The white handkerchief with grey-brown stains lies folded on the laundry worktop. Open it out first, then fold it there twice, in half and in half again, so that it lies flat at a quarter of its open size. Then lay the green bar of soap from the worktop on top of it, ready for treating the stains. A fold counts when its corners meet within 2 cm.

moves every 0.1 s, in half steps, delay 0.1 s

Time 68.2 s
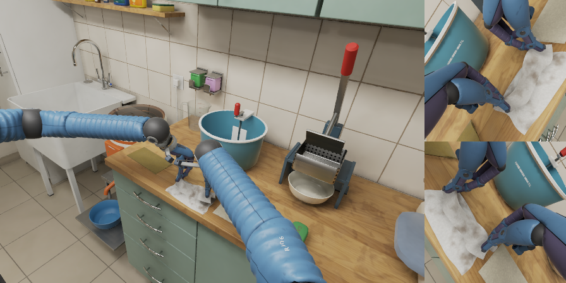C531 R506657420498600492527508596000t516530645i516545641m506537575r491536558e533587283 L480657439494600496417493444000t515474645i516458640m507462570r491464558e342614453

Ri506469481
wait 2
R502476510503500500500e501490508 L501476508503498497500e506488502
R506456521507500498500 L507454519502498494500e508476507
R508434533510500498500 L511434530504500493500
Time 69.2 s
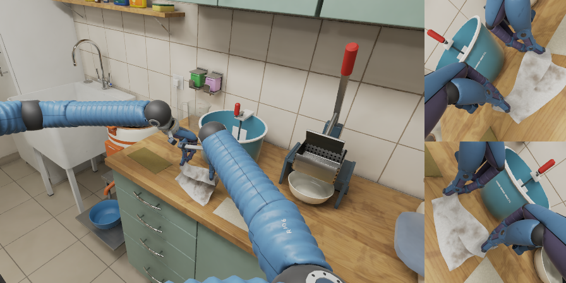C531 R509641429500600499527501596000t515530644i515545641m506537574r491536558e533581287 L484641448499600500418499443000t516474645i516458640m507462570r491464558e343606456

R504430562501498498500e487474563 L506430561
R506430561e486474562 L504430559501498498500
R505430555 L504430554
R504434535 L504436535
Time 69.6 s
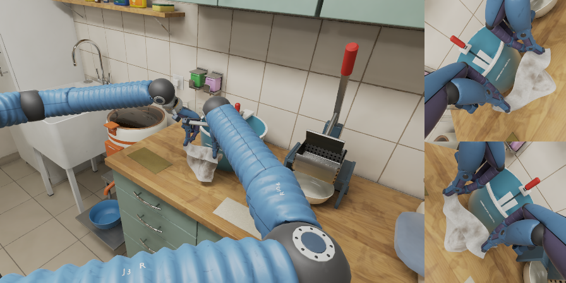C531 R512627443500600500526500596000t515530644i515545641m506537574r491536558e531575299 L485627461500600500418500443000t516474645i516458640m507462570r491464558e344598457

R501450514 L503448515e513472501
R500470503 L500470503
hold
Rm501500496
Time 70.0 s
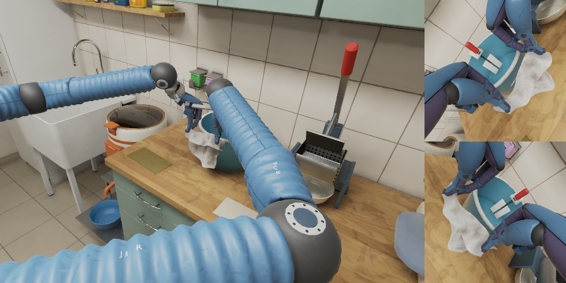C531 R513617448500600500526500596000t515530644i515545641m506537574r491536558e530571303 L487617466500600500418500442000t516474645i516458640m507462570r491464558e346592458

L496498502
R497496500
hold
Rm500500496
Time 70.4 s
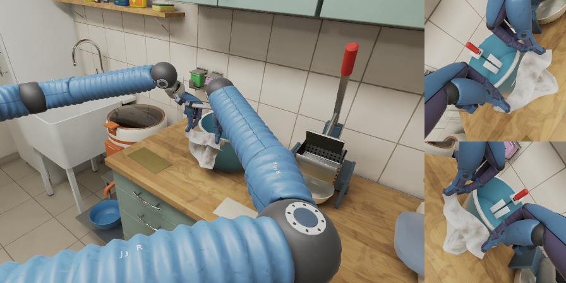C531 R513617448500600500526500596000t515530644i515545641m507538573r491536558e530571303 L487617466500600500418500442000t516474645i516458640m507462570r491464558e346592458

R495494496 L494496498
hold
Rt503538493
R497496500
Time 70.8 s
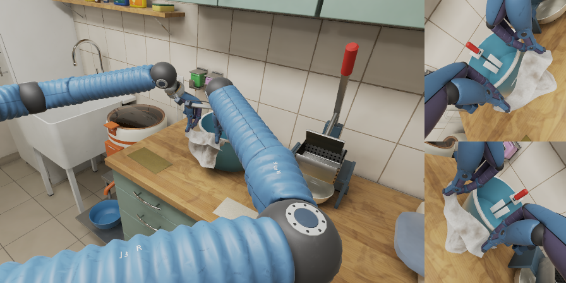C531 R513617448500600500526500596000t515530644i515545641m506538573r491536558e530571303 L486617466500600500418500442000t516474645i516458640m507462570r491464558e346592458

hold
hold
hold
Rm500500496
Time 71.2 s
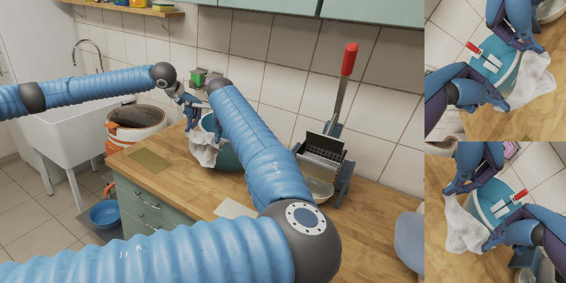C531 R513617448500600500526500596000t515530644i515545641m506538572r491536558e530571303 L486617466500600500418500442000t516474645i516458640m507462570r491464558e346592458

hold
Rt503538493
hold
hold
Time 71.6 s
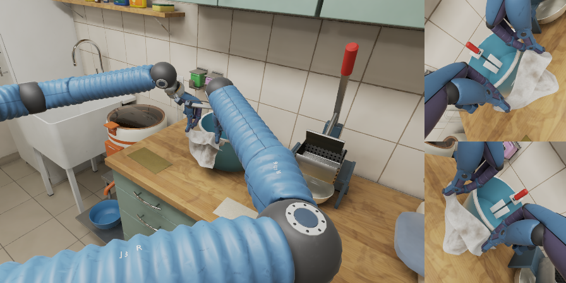C531 R513617448500600500526500596000t515530644i515545641m506538572r491536558e530571303 L486617466500600500418500442000t516474645i516458640m507462570r491464558e346592458

hold
hold
hold
hold
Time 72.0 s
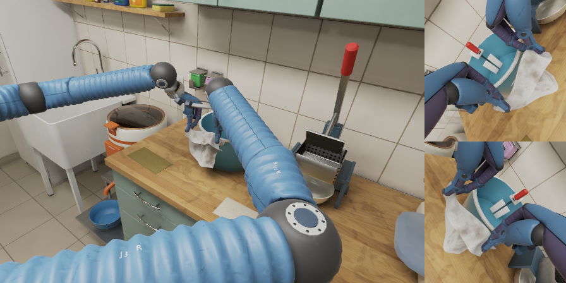C531 R513617448500600500526500596000t515530644i515545641m506538571r491536558e530571303 L486617466500600500418500442000t516474645i516458640m507462570r491464558e346592458

hold
hold
hold
hold
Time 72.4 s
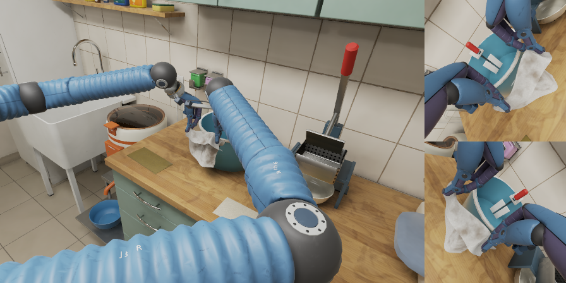C531 R513617448500600500526500596000t515530644i515545641m506538571r491536558e530571303 L486617466500600500418500442000t516474645i516458640m507462570r491464558e346592458

hold
hold
hold
hold
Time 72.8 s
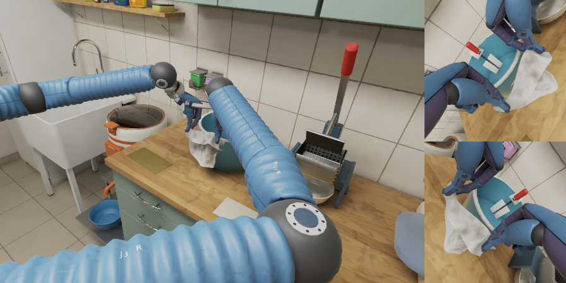C531 R513617448500600500526500596000t515530644i515545641m506538571r491536558e530571303 L486617466500600500418500442000t516474645i516458640m507462570r491464558e346592458

R496514499 L497514497
R494534498 L495534496
R492552493 L492552493
R491560489e500528497 L491560489
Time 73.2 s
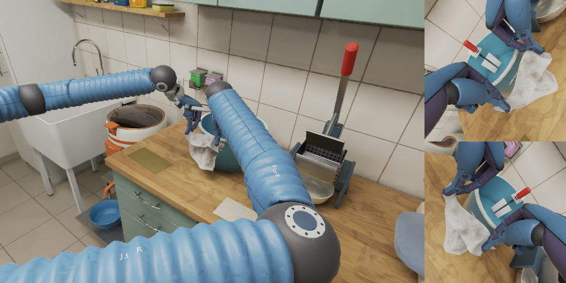C531 R512621447500600500526500596000t515530644i515545641m506538571r491536558e530573303 L486621465500600500418500442000t516474645i516458640m507462570r491464558e345594458

R485562481e501528493 L486564483
R478556473e503524484 L480556472
R469546460 L469546460
R463532452 L463532452
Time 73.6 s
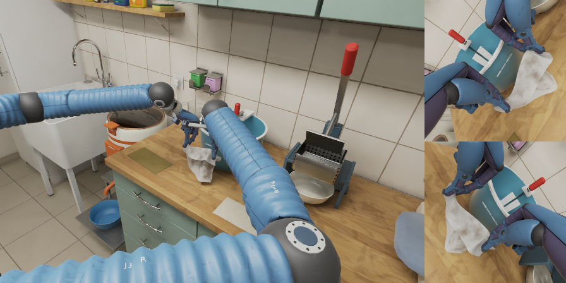C531 R510634444500600500526500596000t515530644i515545641m506538571r491536558e530578300 L484634462500600500418500442000t516474645i516458640m507462570r491464558e342602457

R461526447 L461528447e473524500
R459528446 L462528446e476520500
R462528446 L461528447e477524499
R461530447 L462530446e479528497
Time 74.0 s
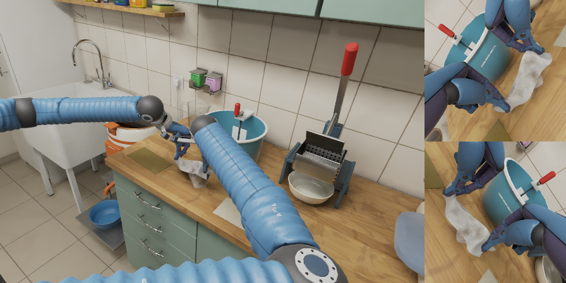C531 R502641433501600501527499596000t515530644i515545641m506538571r491536558e532581291 L476641451501600501418501442000t516474645i516458640m507462570r491464558e335607458

R461532447 L461530447e480528496
R460532449 L461532447e477526496
R462530449 L462532449
R462532449499500502500 L462532449
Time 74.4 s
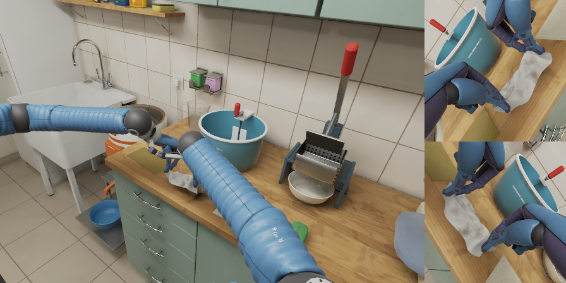C531 R494649422500600501526499596000t515530644i515545641m506538571r491536558e533585284 L468649440500600501418501442000t516474645i516458640m507462570r491464558e329612458

R461526447496500502500 L461526447497500503500
R463520452492500503500 L464518450493500508500
R478532476486498504500e498506511 L481532473491500511500
R497546503483500504500e495508533 L500548500491500513500e519510493
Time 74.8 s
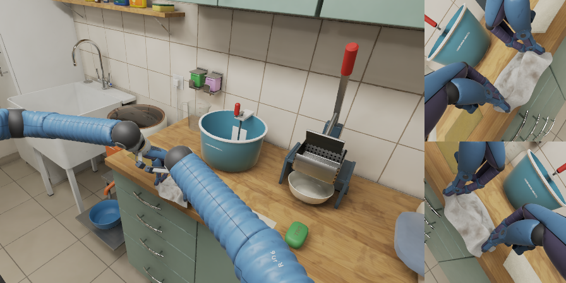C531 R486655411499600498526502596000t515530644i515545641m506538571r491536558e534588278 L461655429498600499418498442000t516474645i516458640m507462570r491464558e326617456

R508540518486500504500e494510537 L511542518492500512500
R510522519t503538493 L511520520495500506500
R506506511497500500500 L505506510
L499496502
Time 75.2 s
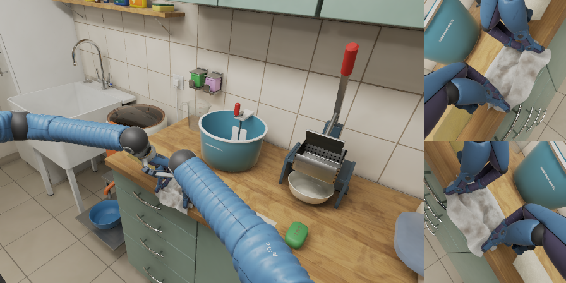C531 R488663413496599489526512596000t515530644i515545641m506538571r491536558e533589283 L462664430490599493419488443000t516474645i516458640m507462570r491464558e328619455

hold
R496496499
hold
hold
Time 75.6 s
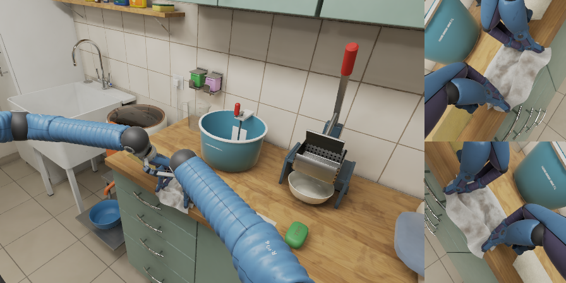C531 R488663413496599488526512596000t515530644i515545641m506538571r491536558e533589284 L462663430491599493419488443000t516474645i516458640m507462570r491464558e329619455

R499498502 L500498500
L500498500
hold
hold
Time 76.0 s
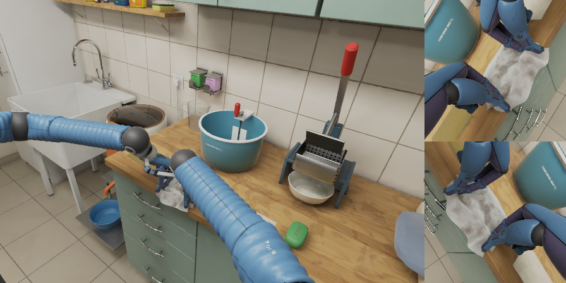C531 R488664413496599488526512596000t515530644i515545641m506538571r491536558e533589284 L462664431491599493419488443000t516474645i516458640m507462570r491464558e329619455

hold
R497498500t502533495i505473484m501499498r500500501 L497498500t502467496i505524486m500501498r500500501
R498500499t501513500i502493494m501498502r500498505 Lt500486500i501504496m500501501r500502505
Rt500490501i500517500m500499503r500497509 L496500502t500507500i499480501m500504506r500504509
R501500498t499481500i499525501m500496506r500499508 L496500502t499515499i498475502m500502506r500502507
R501500498t498477498i499526501m500497506r500499507 L495500503t498519498i499473502m500501505r500501507
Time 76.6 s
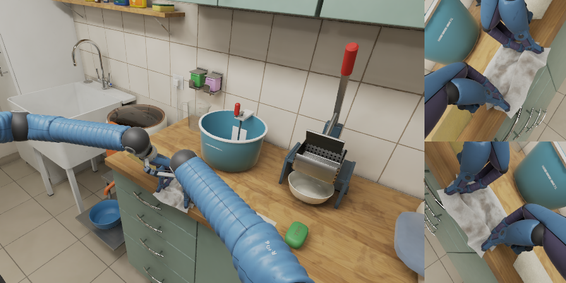C531 R488664413496599488526512596000t517532645i516549640m506537573r491533563e533590284 L462664431491599493419488443000t516472645i515453640m506463571r491467563e329619455

R501500498t498488499i499512501r500498504 Lt498509499i500487501m500500503r500501505
R501500498i500506501r500498503 L495500503i501493501m500500503
R503500497t499500500i500504501m500500503 L495500503i501496501m500500503
Ri500504501 L495500503
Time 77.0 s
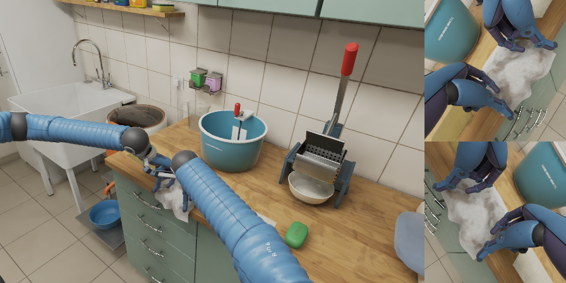C531 R489664413496599489526512596026t516511645i515570641m506534577r491531570e533590283 L462664432491599493419489443026t516488644i515430641m506464575r491469570e328619455

R503502497 L492500503i500496502
R503502497 L492500503m500500502
R504500495i499504502 L493500505
R504500495 L493502505i499497501
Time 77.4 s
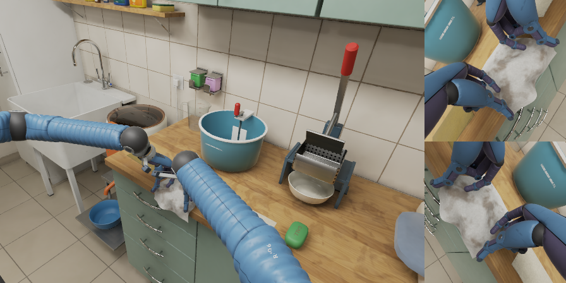C531 R490664412496599489526512596026t516511644i516571641m506534578r491531571e533590283 L461664432491599493419489443027t516489644i516429642m506464577r491469571e327619455

R504502495 L492502503m500501502
L492502503
R503502497 Li498497501
hold
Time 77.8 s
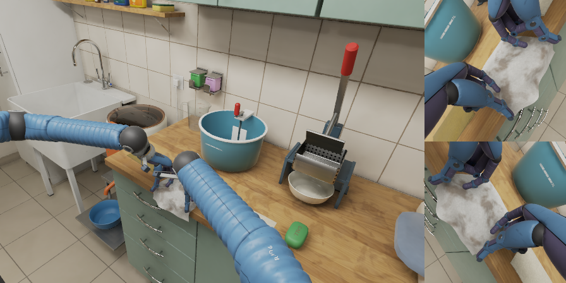C531 R490664412496599489526511596026t516511644i515571642m506534578r491531571e533590282 L460664433491599493419489443027t515489644i515428642m506464578r491469571e326619456

Li499498501
Ri499502501
Li500498500
hold
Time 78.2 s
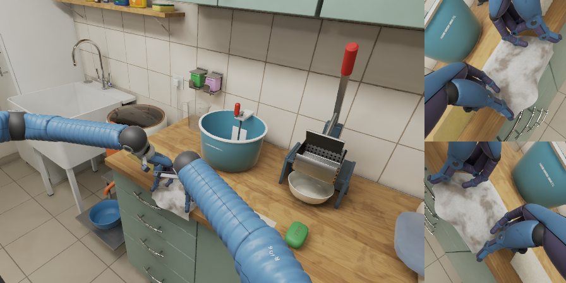C531 R491664412496599489526511596027t516511644i515571642m506534578r491531571e533590282 L460664433491599493419489443027t515489644i514429643m506464578r491469571e326619456

hold
R500482494 L493480499
R499460492i499503500 L490458499
R498446493i500500499 L490444499i500501500
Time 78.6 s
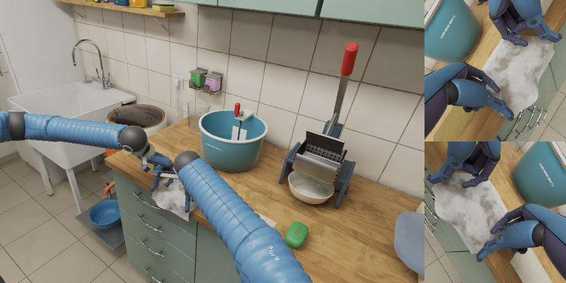C531 R491663412496599489526512596027t516511644i514573643m506534578r491531571e533589281 L460663433491599493419489443028t515489644i514427642m506464578r491469571e326619456

R495446493i501498499e503474500 L490448496i500502500
R497466495 L494466498
R498484499
R497498500i500499500
